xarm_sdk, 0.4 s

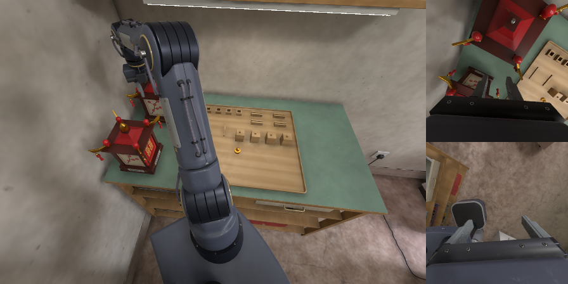R 342 -463 348, 0 0 -100, 0 -100 0, 110. L 50 703 239, 0 0 -100, 98 -21 0, 40. Base. Head 62 55. Camera 5 65 723, 27 51 -82, 88 -47 0
right.set_servo_cartesian([341.5, -462.8, 347.9, 179.9, 0.1, 0.0])
right.set_gripper_position(850)
left.set_servo_cartesian([50.1, 702.9, 238.8, 179.8, -0.2, 78.1])
left.set_gripper_position(309)
base.move(0.0, 0.0, 0.0)
head.move(62.0, 55.0)

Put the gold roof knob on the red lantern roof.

right.set_servo_cartesian([341.5, -463.1, 347.7, 180.0, 0.1, 0.0])
left.set_servo_cartesian([98.4, 631.9, 237.8, 180.2, 0.3, 95.4])
